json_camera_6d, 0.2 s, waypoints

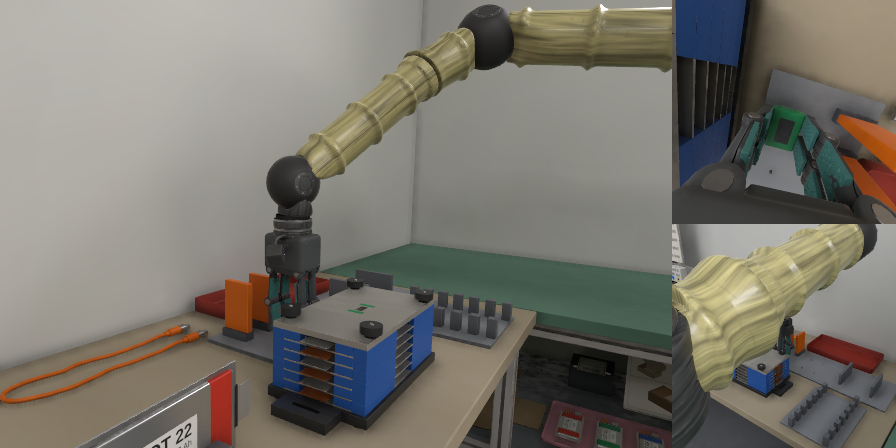R -74 161 764, -2 99 13, -84 -9 54, 37. Base. Camera 1130, 3 -99 -13
{"arm": {"position": [-0.074, 0.161, 0.764], "rotation": [-0.542, 0.099, -0.834, -0.840, -0.091, 0.535], "gripper": 0.037}, "base": [0.000, 0.000, 0.000]}

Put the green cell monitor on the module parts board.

{"arm": {"position": [-0.075, 0.167, 0.765], "rotation": [-0.542, 0.099, -0.834, -0.840, -0.091, 0.535], "gripper": 0.029}, "base": [0.000, 0.000, 0.000]}
